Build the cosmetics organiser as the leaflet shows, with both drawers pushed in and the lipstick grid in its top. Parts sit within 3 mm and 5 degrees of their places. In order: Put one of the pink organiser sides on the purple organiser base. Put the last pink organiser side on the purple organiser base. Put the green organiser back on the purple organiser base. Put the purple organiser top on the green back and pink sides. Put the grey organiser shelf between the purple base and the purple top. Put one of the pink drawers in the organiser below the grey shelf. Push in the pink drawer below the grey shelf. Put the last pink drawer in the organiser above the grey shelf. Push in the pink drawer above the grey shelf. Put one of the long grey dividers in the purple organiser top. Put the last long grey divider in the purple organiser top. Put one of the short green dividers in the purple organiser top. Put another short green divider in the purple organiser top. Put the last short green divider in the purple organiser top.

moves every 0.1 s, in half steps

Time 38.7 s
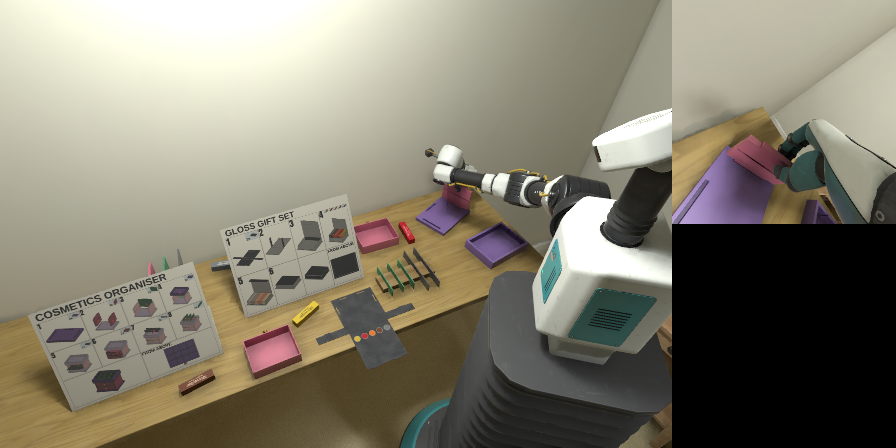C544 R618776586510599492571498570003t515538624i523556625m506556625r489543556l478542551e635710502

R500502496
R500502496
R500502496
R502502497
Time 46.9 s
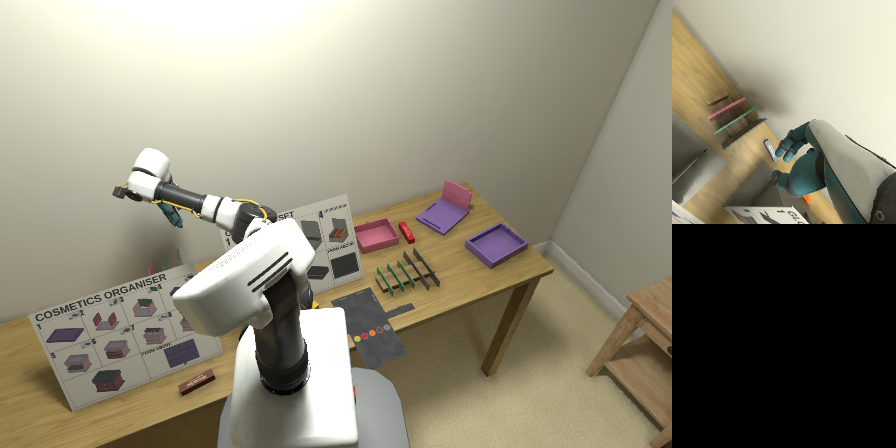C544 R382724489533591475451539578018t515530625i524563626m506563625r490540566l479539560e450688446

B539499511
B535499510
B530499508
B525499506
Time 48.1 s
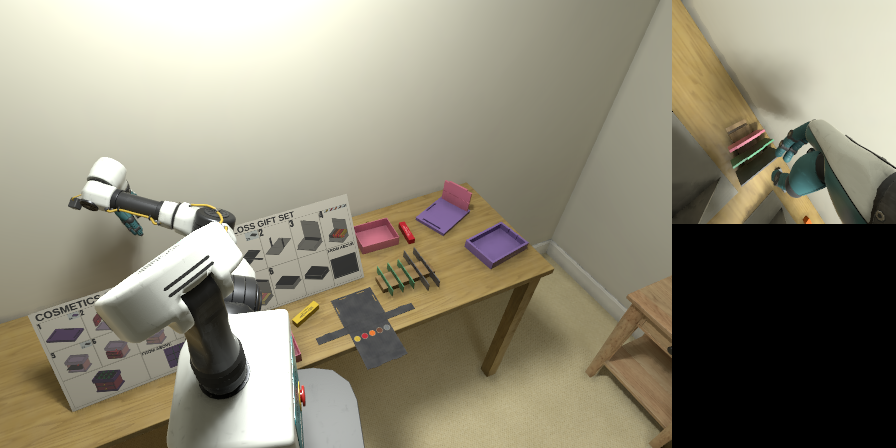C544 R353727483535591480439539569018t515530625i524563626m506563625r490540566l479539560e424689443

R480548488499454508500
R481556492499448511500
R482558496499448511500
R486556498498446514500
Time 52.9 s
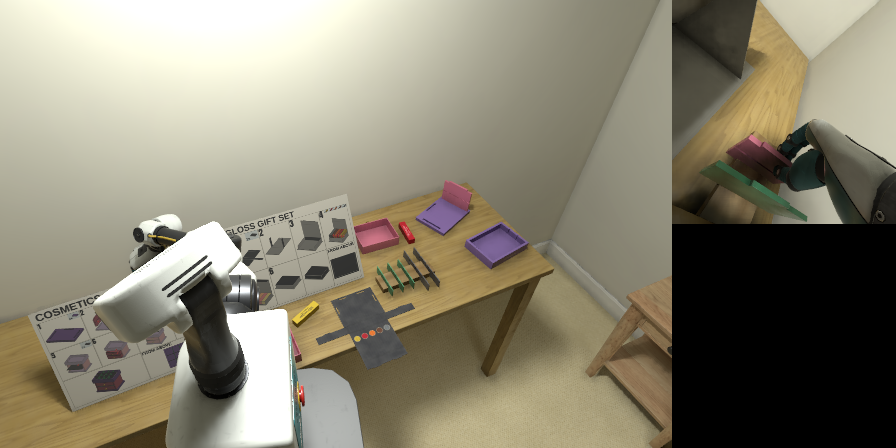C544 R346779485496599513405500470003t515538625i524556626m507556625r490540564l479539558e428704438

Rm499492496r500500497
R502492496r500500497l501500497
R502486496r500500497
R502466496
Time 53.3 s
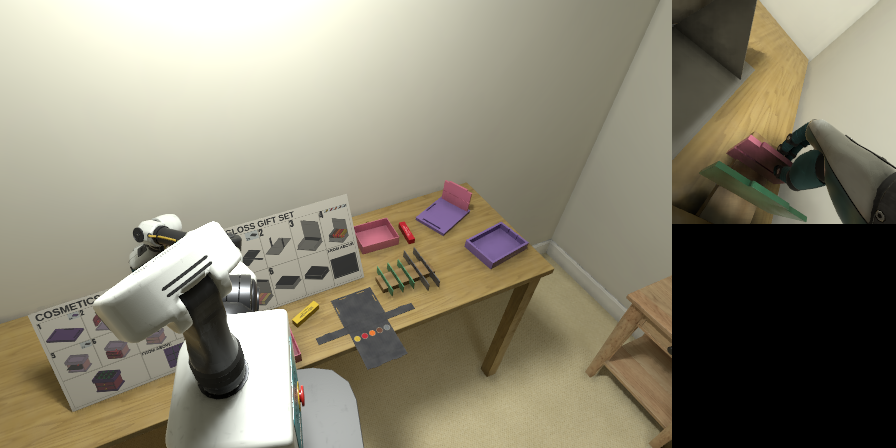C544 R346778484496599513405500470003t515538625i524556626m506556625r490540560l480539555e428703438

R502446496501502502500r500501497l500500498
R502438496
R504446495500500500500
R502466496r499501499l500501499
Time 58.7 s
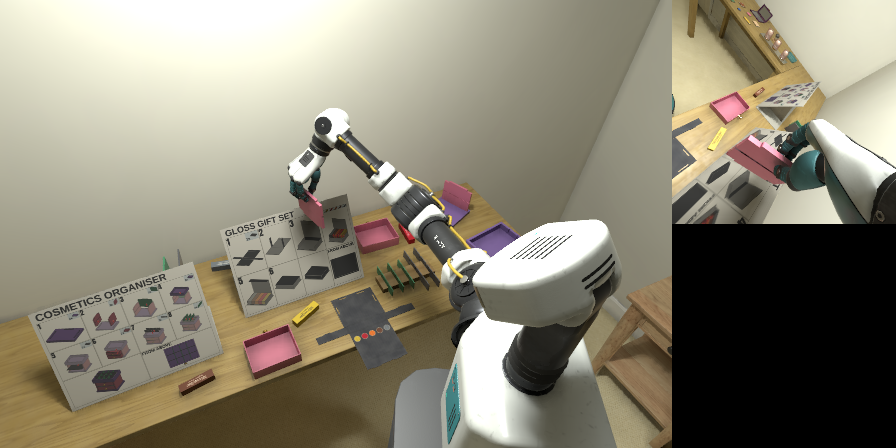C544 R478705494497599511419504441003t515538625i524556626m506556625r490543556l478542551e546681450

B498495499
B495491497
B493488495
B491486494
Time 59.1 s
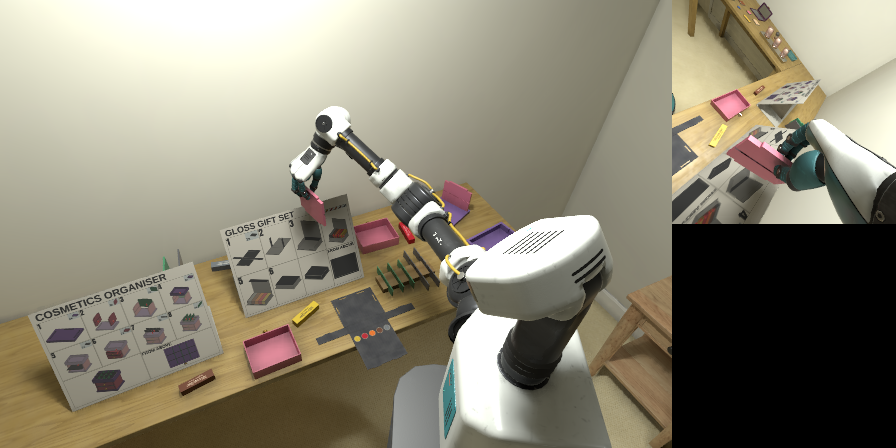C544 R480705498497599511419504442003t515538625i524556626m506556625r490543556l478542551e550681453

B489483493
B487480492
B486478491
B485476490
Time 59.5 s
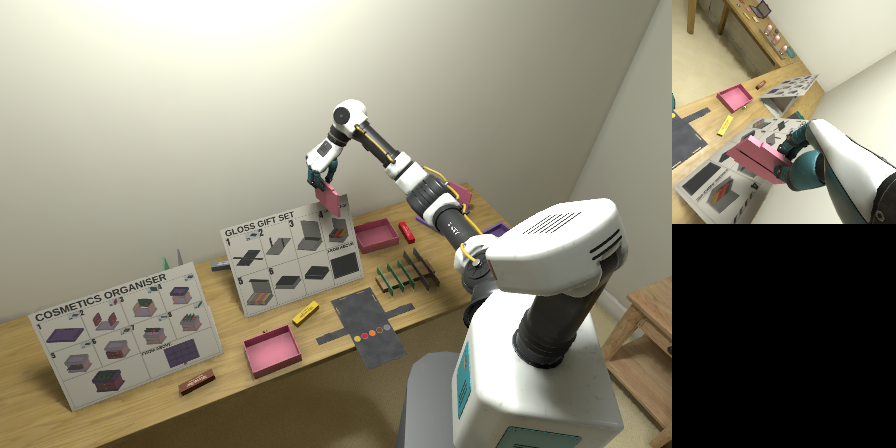C544 R491705507498599511418504444003t515538625i524556626m506556625r490543556l478542551e559681461

Rt501517494i498491497m500491496 B483473489
B482471489
B481470488
B479468487
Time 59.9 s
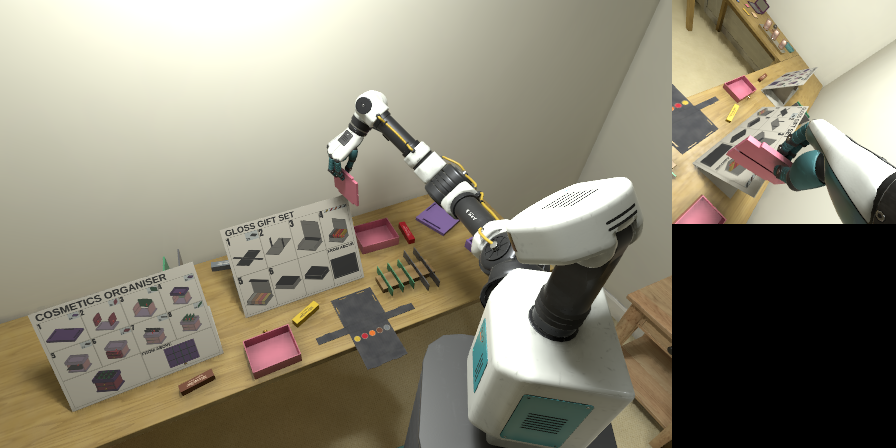C544 R506705521498599511416504446003t515538625i524555626m507556625r490543556l478542551e573681472

B479467486
B478466486
B478466486
B478465486
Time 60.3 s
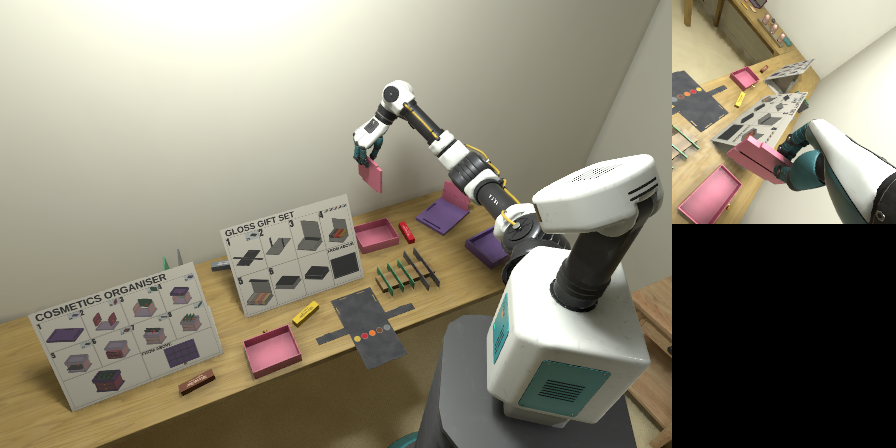C544 R526705536498599511414504450003t515538625i524555626m507556625r490543556l478542551e590681484

B478465485
B477465485
B477465485
B478466486
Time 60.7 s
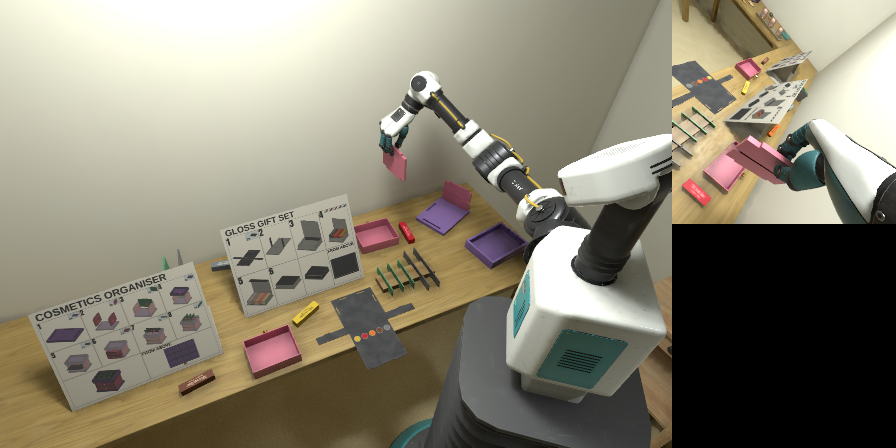C544 R547705550499599511411504454003t515538625i524555626m507556625r490543556l478542551e609681496

B478466486
B479467487
B481469487
B481470488
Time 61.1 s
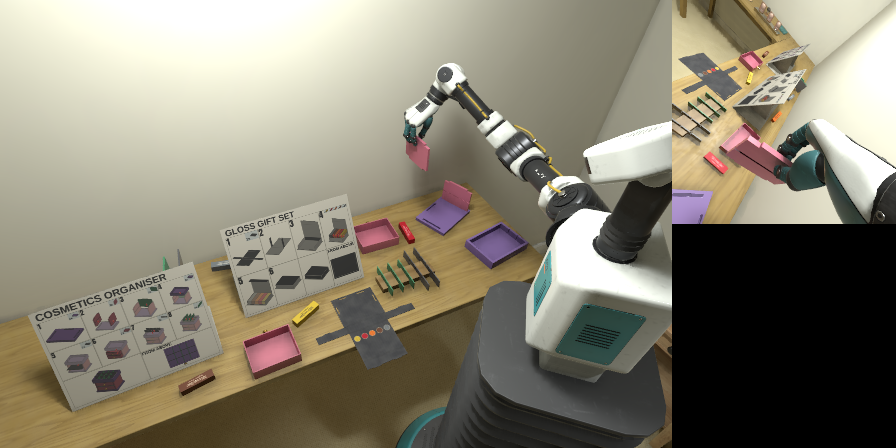C544 R567705563499599511410504457003t515538625i524555626m507556625r490543556l478542551e626681506

B482472488
B484475489
B485476490
B486479492
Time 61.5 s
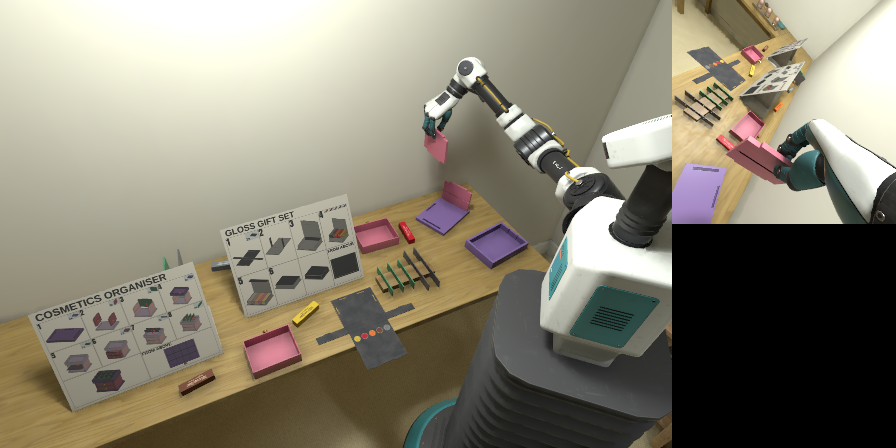C544 R583705573500599511408504460003t515538625i524555626m507556625r490543556l478542551e641681514

B488482493
B490484493
B492487494
B494490496
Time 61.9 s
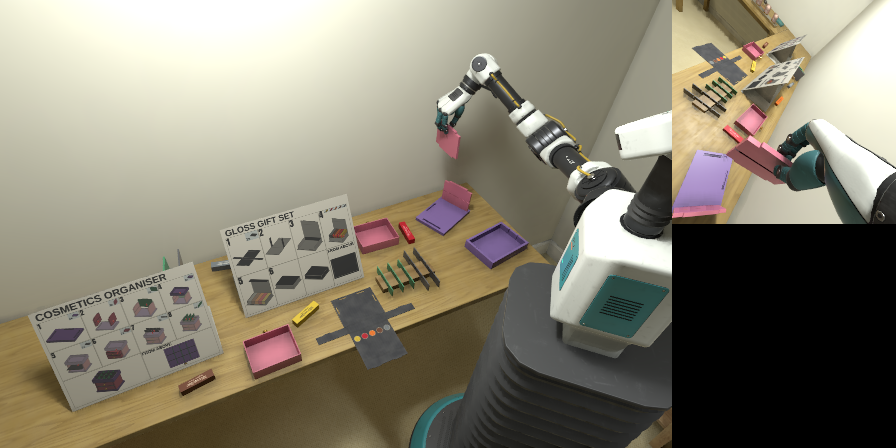C544 R594705579500599511407504462003t515538625i524555626m507556625r490543556l478542551e650681519

B496493498
hold
hold
hold
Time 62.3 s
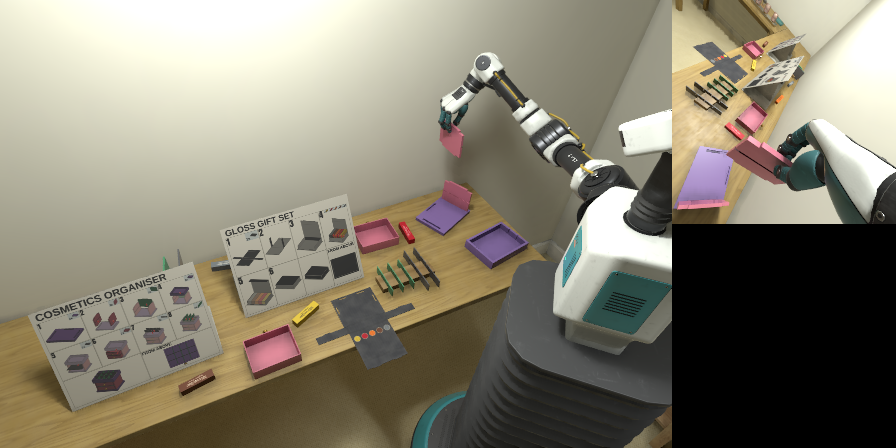C544 R596705580500599511407504463003t515538625i524555626m507556625r490543556l478542551e653681520

hold
hold
hold
R497518492500496500500
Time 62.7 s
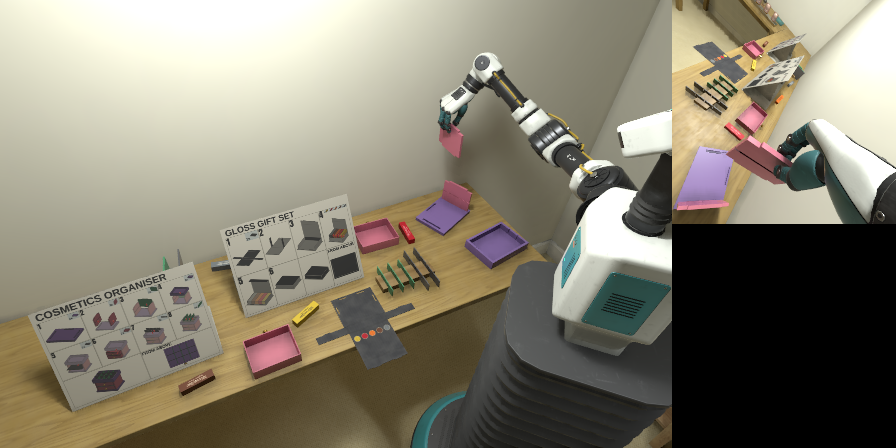C544 R596705580500599511407504463003t515538625i524555626m507556625r490543556l478542551e652681520

R489542484499490502500
R482568477499482502500
R482580472499478502500t502518494m499491495
R481592468498478504500
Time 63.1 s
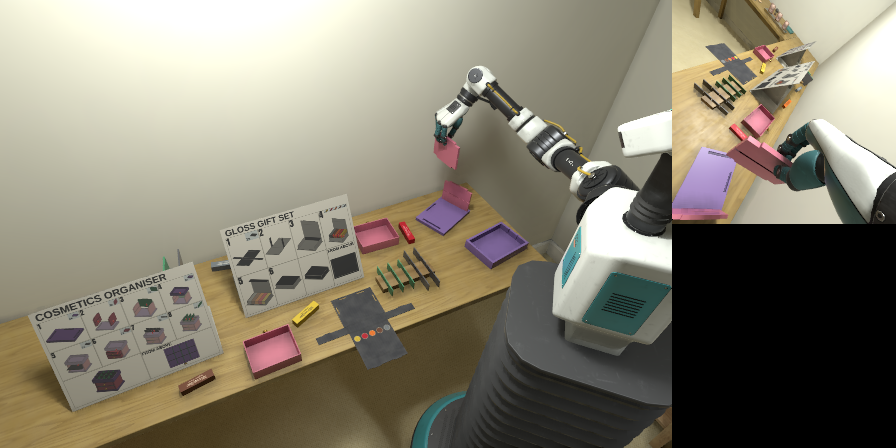C544 R592718577498599511412503453003t515538625i524555626m507556625r490543556l478542551e652686519

R485598465498478504500
R488600462498478504500
R488598462500480504500
R489598460499482506500
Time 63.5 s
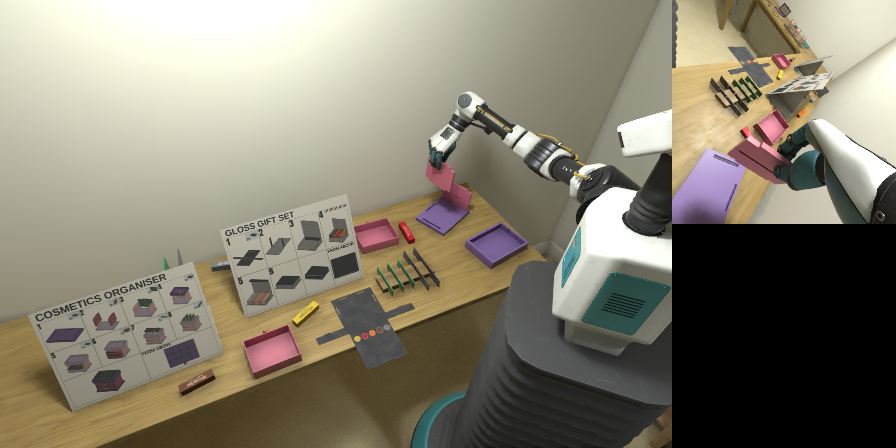C544 R589739570494599509420500440003t515538625i524555626m507556625r490543556l478542551e651694515

R492592459499482506500
R492588457500484504500
R493582460500486504500
R495564467501490503500
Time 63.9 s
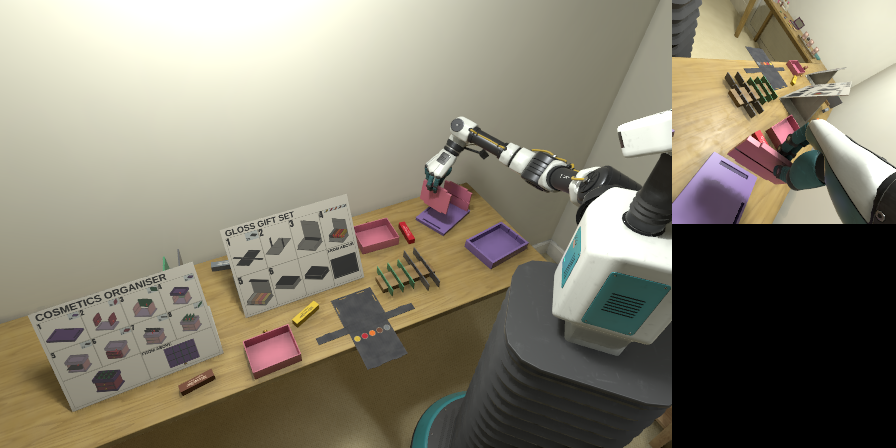C544 R587759562489599508428497431003t515538625i524555626m507556625r490543556l478542551e650703511

R497542477499492502500
R499520487
hold
hold
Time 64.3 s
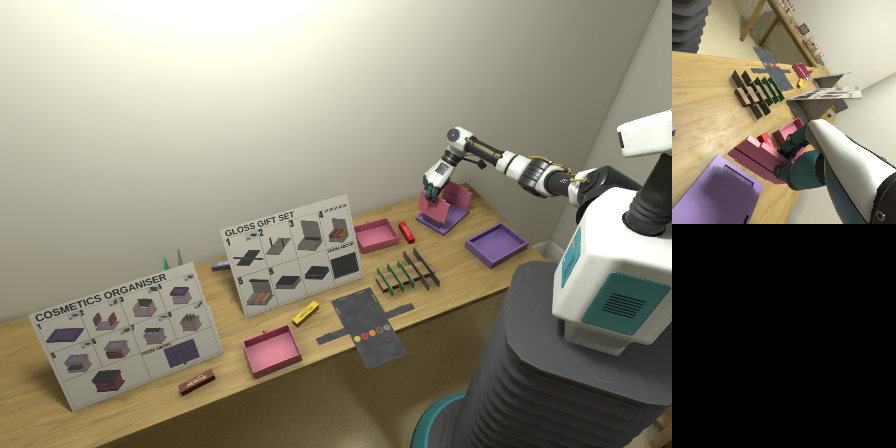C544 R586765560488599507431496428003t515538625i524555626m507556625r490543556l478542551e648706510

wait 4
R502494496
R503494497
hold
hold
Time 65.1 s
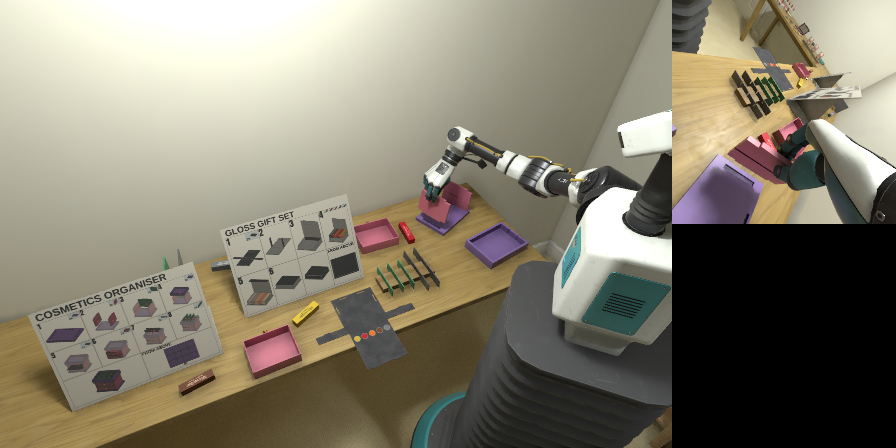C544 R587765560488599507430496428003t515538625i524555626m507556625r490543556l478542551e648705510

hold
R501516503501502494500
R501536507500506489500
R500544504500504491500
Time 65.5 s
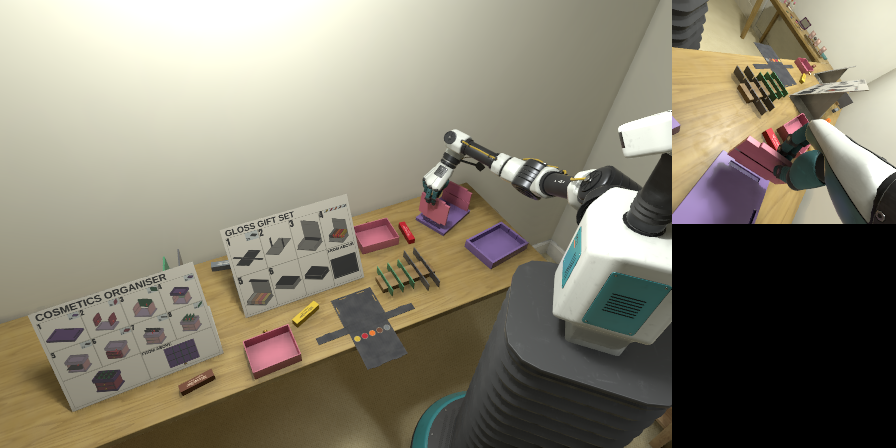C544 R587769561491599507429499430003t515538625i524555626m507556625r490543556l478542551e643706509

R501538503501502494500
R501522498
hold
hold
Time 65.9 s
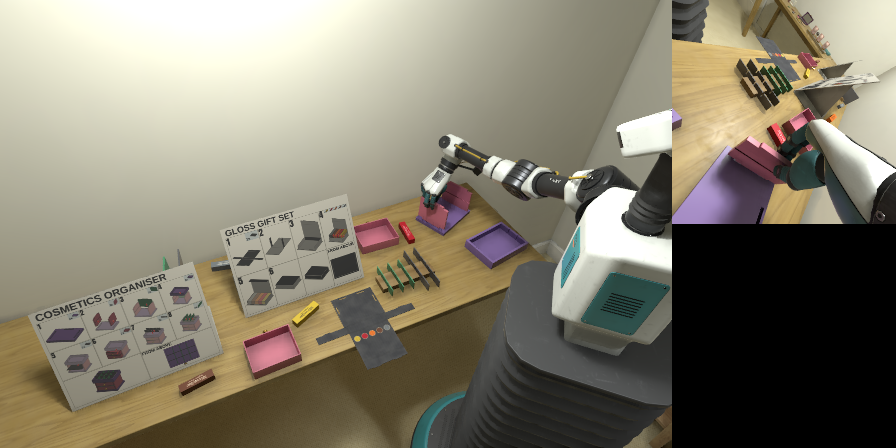C544 R587776562494600507428500430003t515538625i524555626m507556625r490543556l478542551e636706508

hold
hold
hold
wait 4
R503494493498500499500
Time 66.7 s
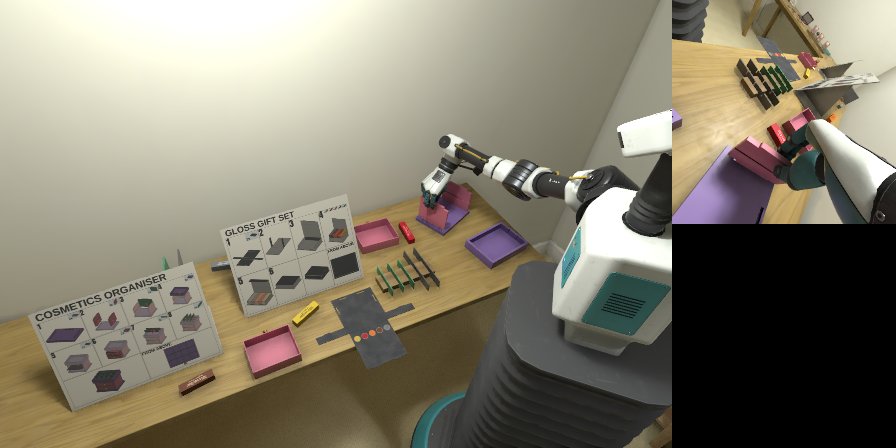C544 R587775562494600507428501430003t515538625i524555626m507556625r490543556l478542551e636706508

R502494490
Rt503518493i499492497
hold
hold
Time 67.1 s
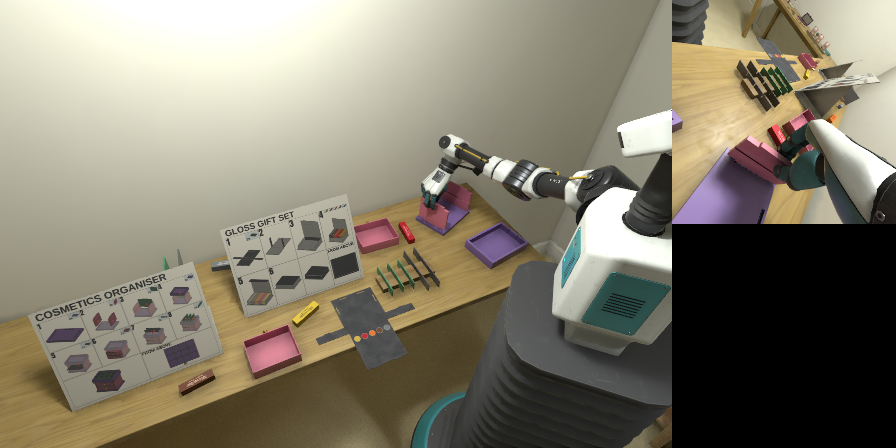C544 R587775561495600506428500430003t515538625i524556626m507556625r490543556l478542551e637706508

hold
hold
R502496496
R502498496
hold
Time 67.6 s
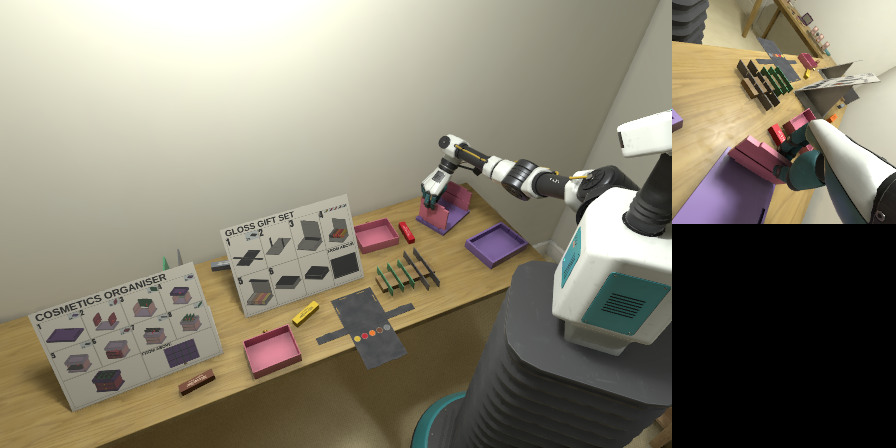C544 R587776562495600506428500430003t515538625i525555626m507556625r490543556l478542551e636706508

hold
R502496496
R502500494
R501502494
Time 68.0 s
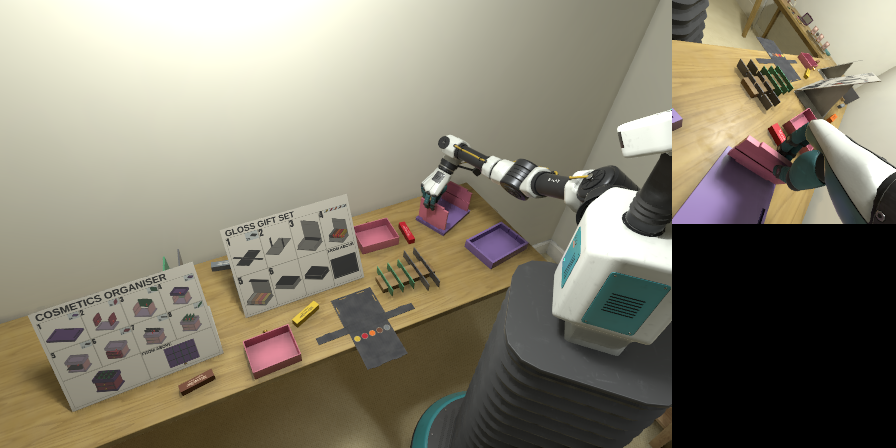C544 R587776562494600506428500430003t515538625i525555626m507556625r490543556l478542551e635705508

R502504494
R501502494
R502502494
R502500494
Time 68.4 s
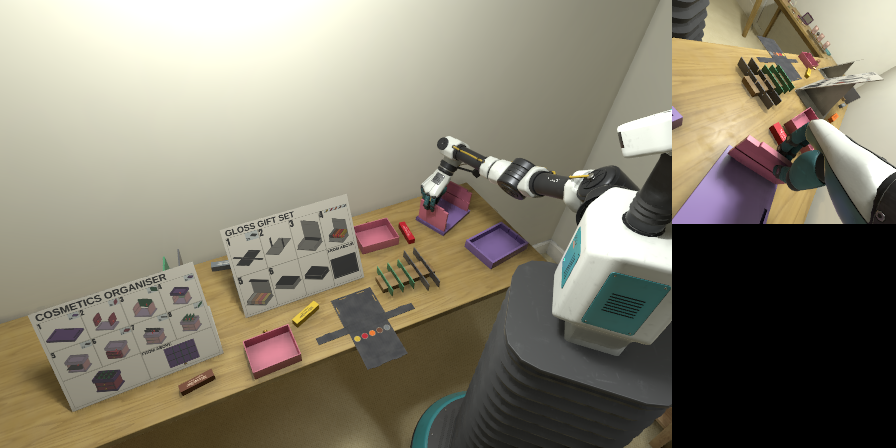C544 R587778562494600506429500430003t516538625i525555626m507556625r490543556l478542551e633705508

hold
R502494494
R502494494m499492496
hold
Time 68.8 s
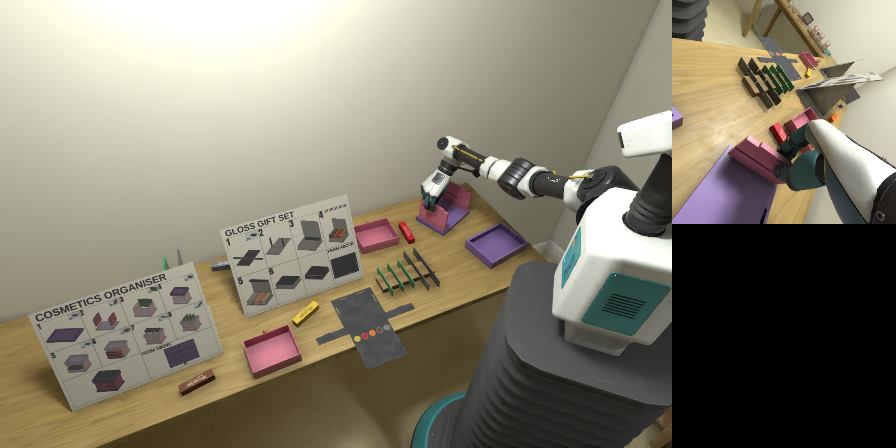C544 R587778562495600506428500430003t516538625i525555626m507556625r490543556l478542551e633705508

hold
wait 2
R502496494t501511496i499495498m499495498
Rt500502500i500499500m500499500
Rt500498500i500502500m500502500
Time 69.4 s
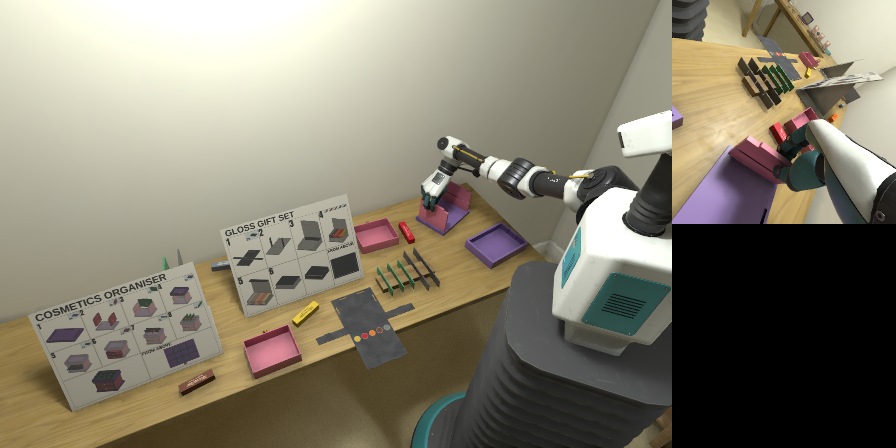C544 R587778562495600506428500430004t515537625i525556626m506556625r490543556l478542551e633705508

R503492497t500497500i500504500m500504500
R503474497t500493500i500508500m500507500r500499501l500499501
R502450496502502501500t500494499i499507499m500507500r500499502l501497503
R506428501501506498500t500497499i499503499m500503500r500498506l500499504
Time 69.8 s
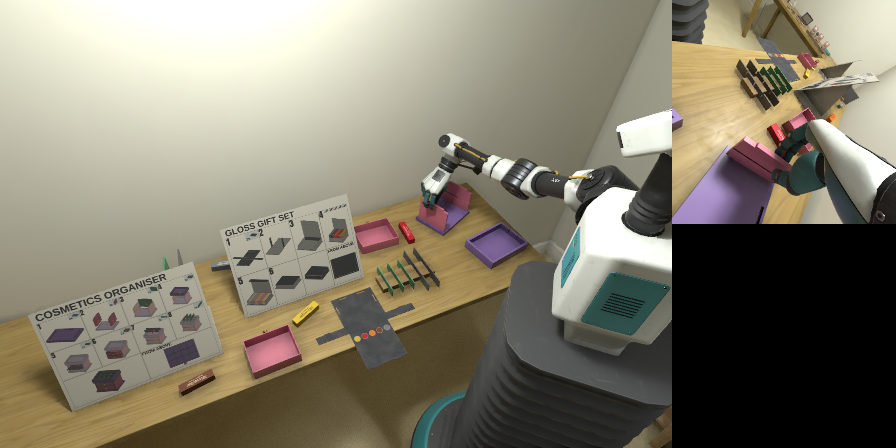C544 R587774562495600506428501430017t515531625i525563626m507563625r490543557l478540552e638706509

R511410509499512497500i499500500r500499504l501499503
R515398522496518498500r500498506l501500505
R516394529494524498500r500499505
R516390529495526496500l500500504
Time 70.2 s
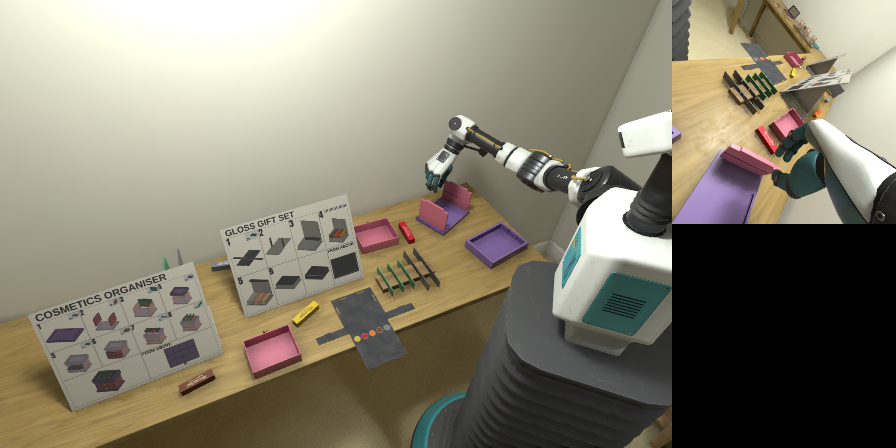C544 R590755567497600505420501439018t515530624i524563626m506563625r490540564l479539557e647700513

R516388524496526494500r500500502
R518392519498528495500
R517402516498528495500
R515426515500526496500
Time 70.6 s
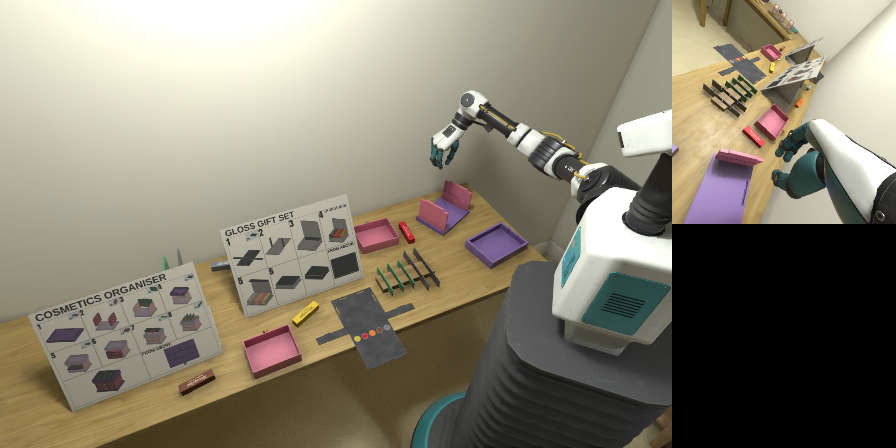C544 R593733572502600503410503456018t515530624i524563626m506563625r490540566l478539559e655691517

R511452516501524498500
R505476509
R504490502500504500500
hold
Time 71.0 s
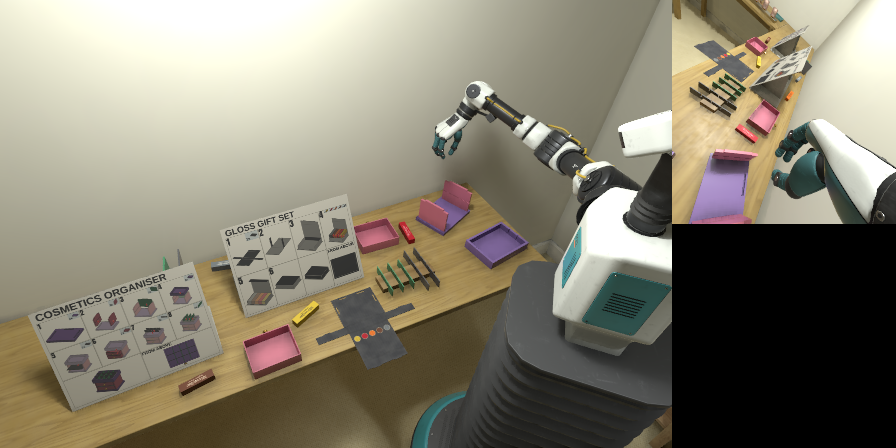C544 R595727574503600503406504466018t515530624i524563626m506563625r490540566l478539559e657687518

hold
hold
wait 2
R500500496
hold
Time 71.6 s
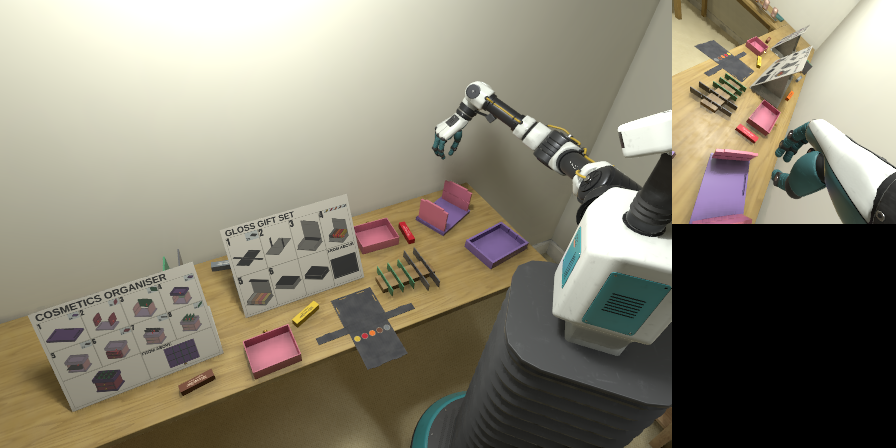C544 R595728574504600503406504466018t515530624i524563626m506563625r490540566l478539559e657687518

hold
hold
hold
R502496496 B503505502
B508512506
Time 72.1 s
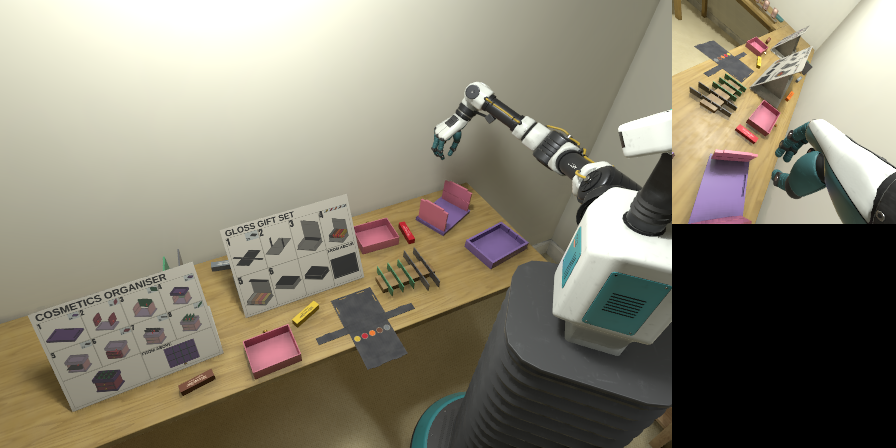C544 R594728574503600503406504466018t515530624i524563626m506563625r490540566l478539559e656688517

B515521511
B520530516
B526539520
B529545523
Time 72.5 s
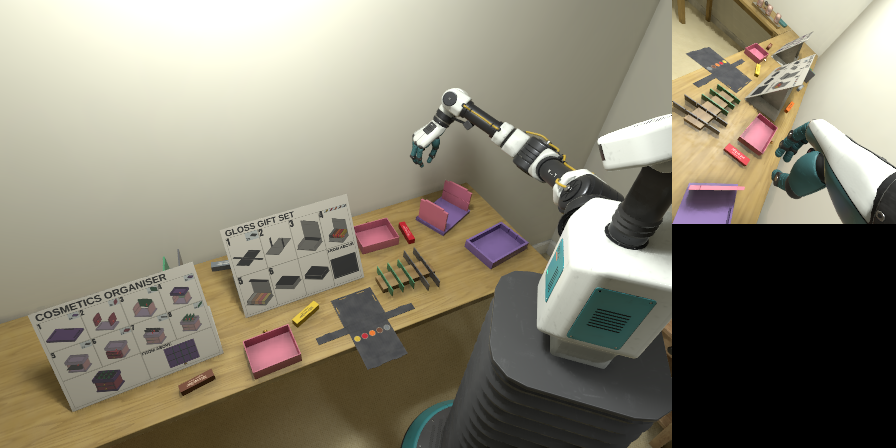C544 R574728564503600503408504462018t515530624i524563626m506563625r490540566l478539559e640688510

B534551525
B535554527
B536556529
B537558530
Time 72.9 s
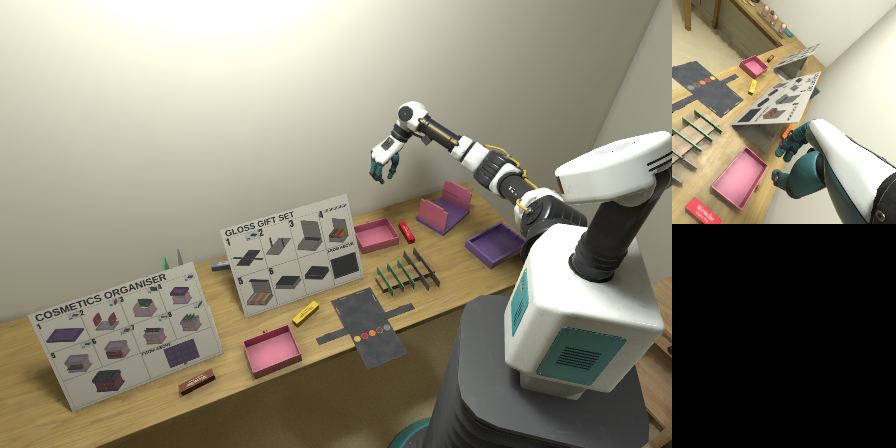C544 R539728543503600503411504454018t515530624i524563626m506563625r490540566l478539559e608688494

B537556529
B536554528
B533551526
B530546523
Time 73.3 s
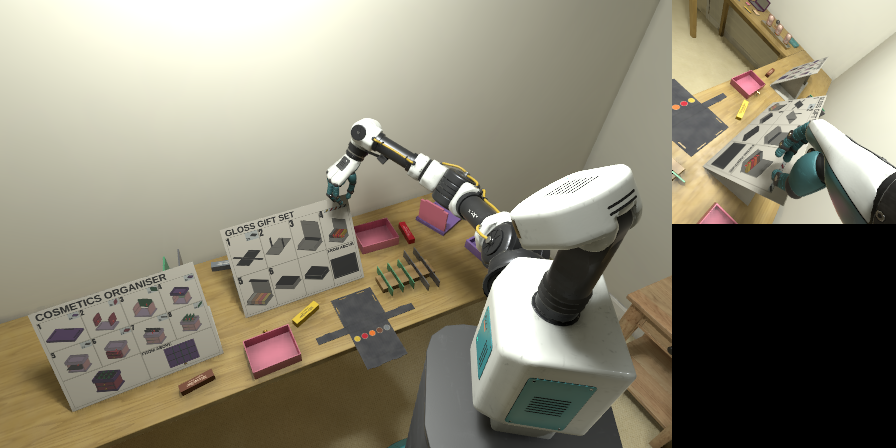C544 R501728515503600504416504446018t515530624i524563626m506563625r490540566l478539559e578688475

B526540520
B521532516
B515523512
B510514508
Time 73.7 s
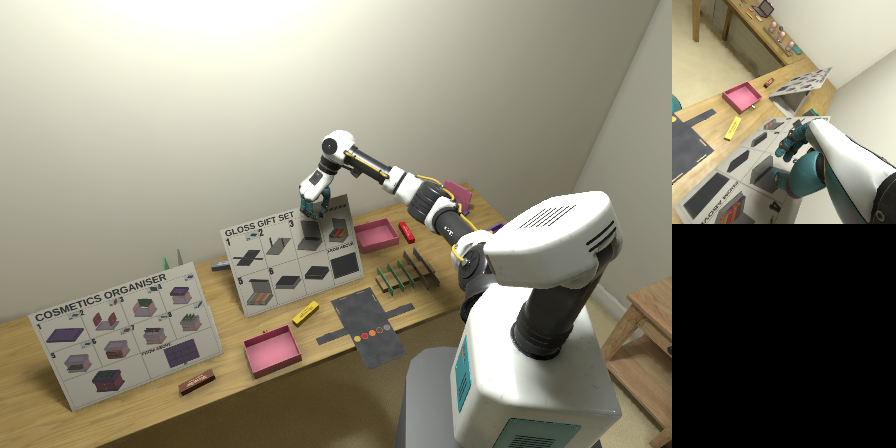C544 R483728500503600504418505443018t515530624i524563626m506563625r490540566l478539559e560687463

hold
B504501501
B508500503
B515501506
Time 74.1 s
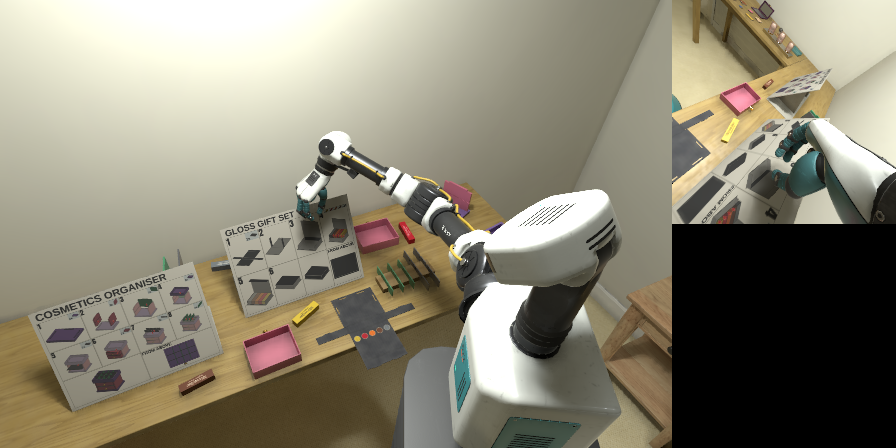C544 R481728500502600503419504442018t515530624i524563626m506563625r490540566l478539559e556688461

B521502508
B527502510
R492498494 B531503512
B536504514
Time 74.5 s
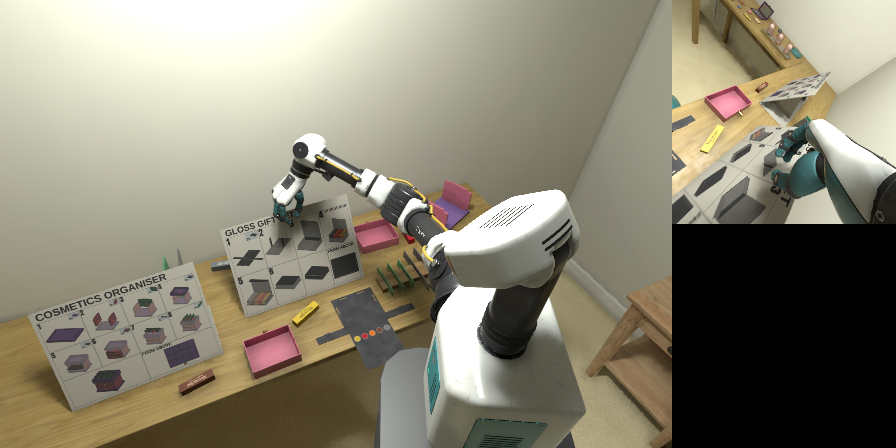C544 R462728496502600504421504439018t515530624i524563626m506563625r490540566l478539559e541688461

B540504516
B544504517
B546504518
B548504519
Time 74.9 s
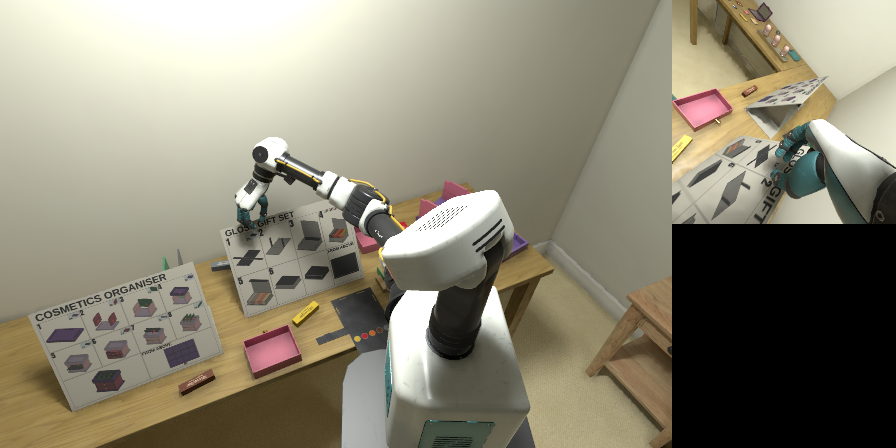C544 R435728491502600504424504435018t515530624i524563626m506563625r490540566l478539559e517688460

B549505520
B552505520
B551505520
B550505519
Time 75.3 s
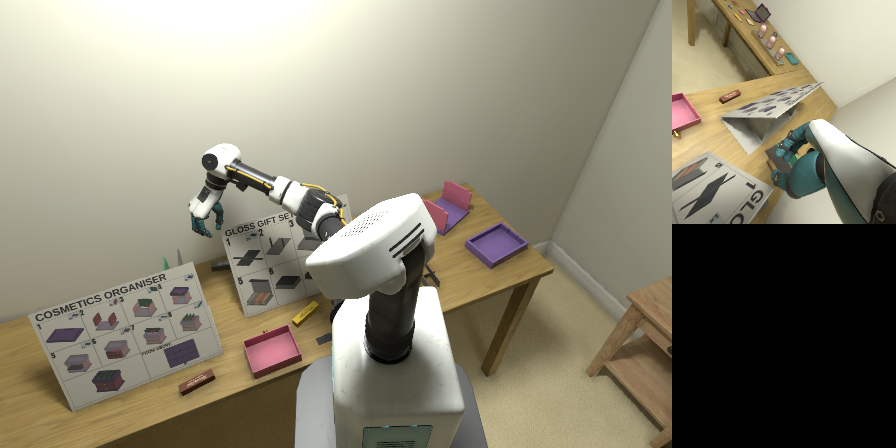C544 R404728483502600504428504431018t515530624i524563626m506563625r490540566l478539559e488688457

B548505519
B546505518
B543504517
B540504516
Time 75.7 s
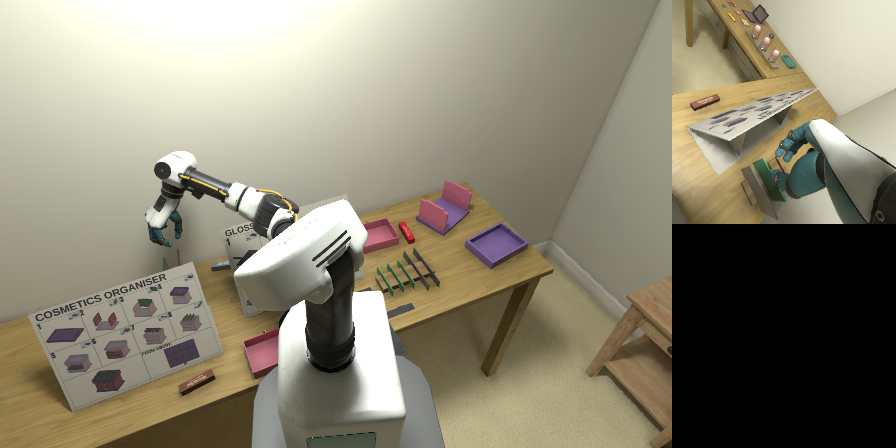C544 R380728476502600504431504428018t515530624i524563626m506563625r490540566l478539559e462688453

B536503514
B532503512
B526502510
B520502508
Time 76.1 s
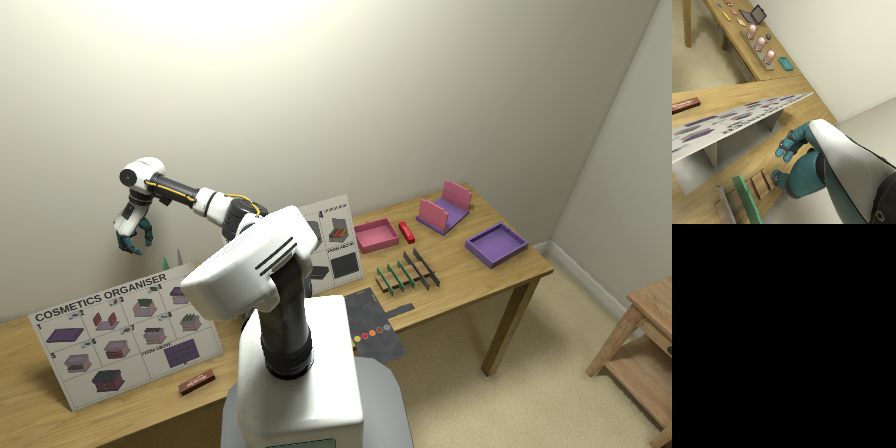C544 R360728468502600504434504425018t515530624i524563626m506563625r490540566l478539559e444687449

B514501506
B509501504
hold
hold
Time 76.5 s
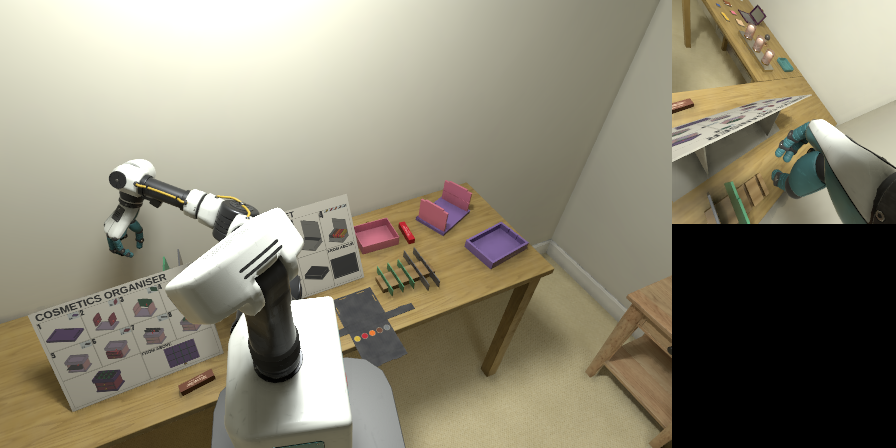C544 R356728467502600504435504424018t515530624i524563626m506563625r490540566l478539559e439687448

hold
hold
hold
R500516507501508502500
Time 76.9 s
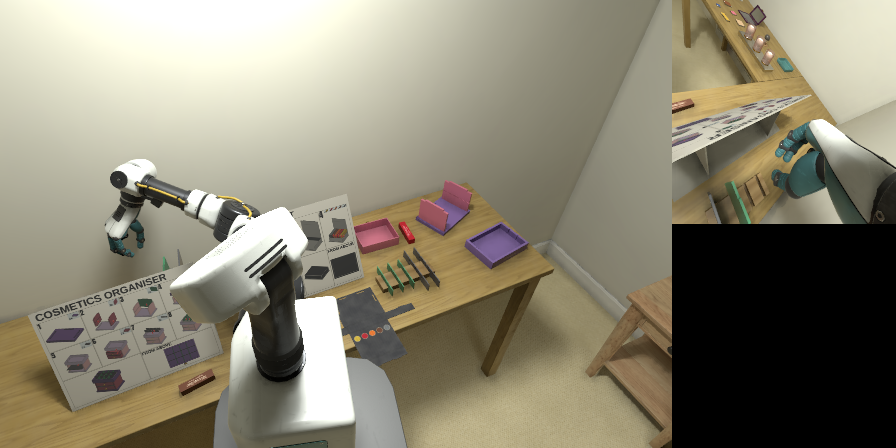C544 R356728467502600504435504424018t515530624i524563626m506563625r490540566l478539559e438688448

R502538519504518502500
R501562532504528502500
R502578539505534504500
R504588545505538506500
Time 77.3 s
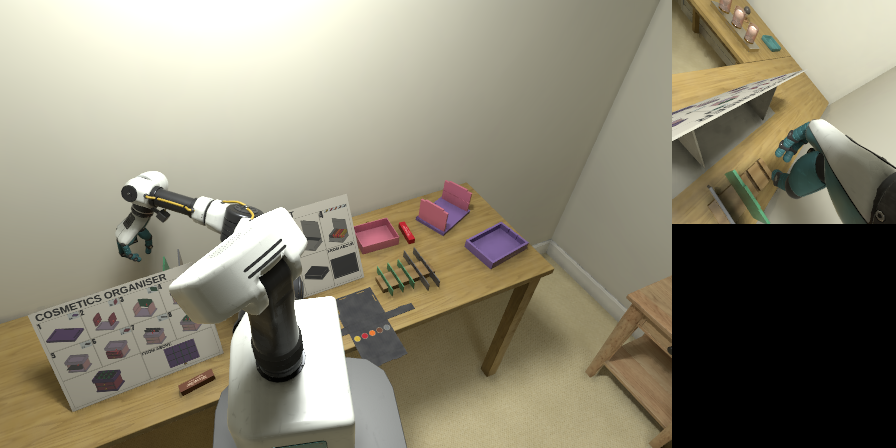C544 R356742474501600507420505440018t515530624i524563626m506563625r490540566l478539559e441690448

R506586548507540510500
R509582548507540510500
R514576545507536510500
R513558533506528508500
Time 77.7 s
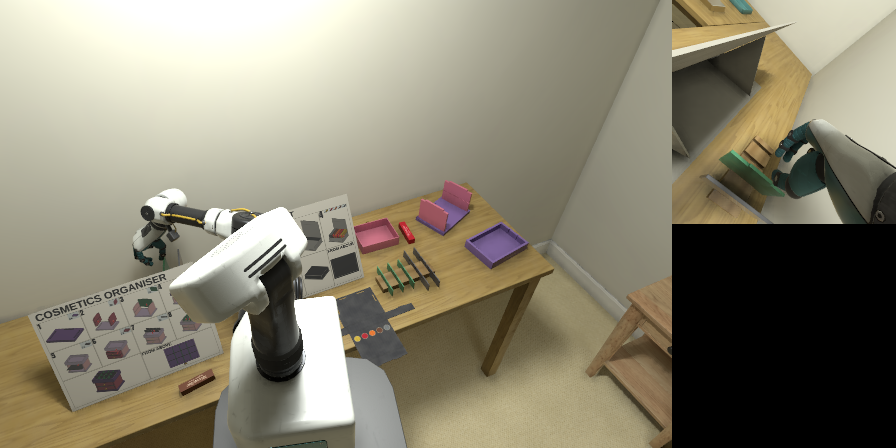C544 R357759484497599511407502463018t515530624i524563626m506563625r490540566l478539559e446695447

R510540520505520506500
R506518508505512504500
R504504499
R502496496
